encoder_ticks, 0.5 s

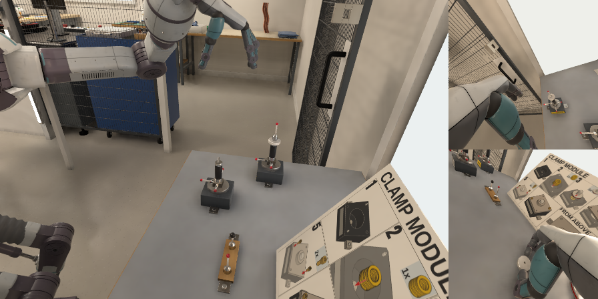R joints 4 60 46 114 76 -72 -9, 538 -621 0, 0 0 -100, 98 17 0, 21, tips 24 29 133, 25 87 135, 8 54 93. L joints 120 21 -48 100 52 -115 56, 774 14 335, 0 0 -100, -100 0 0, 119, tips 21 14 152, 30 -130 154, 6 -130 154. Torso joints 285. Base. Camera 582 -694 496, 22 83 -52, 97 -24 3
2093,2732,2568,3342,2910,1230,1950,21,24,29,133,25,87,135,8,54,93,3418,2287,1499,3191,2635,742,2682,119,21,14,152,30,-130,154,6,-130,154,285,0,0,2048

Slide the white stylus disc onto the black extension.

2093,2733,2568,3341,2909,1230,1950,16,25,32,133,26,81,134,8,54,91,3418,2287,1499,3190,2635,742,2682,119,21,14,152,30,-130,154,6,-130,154,285,0,0,2048
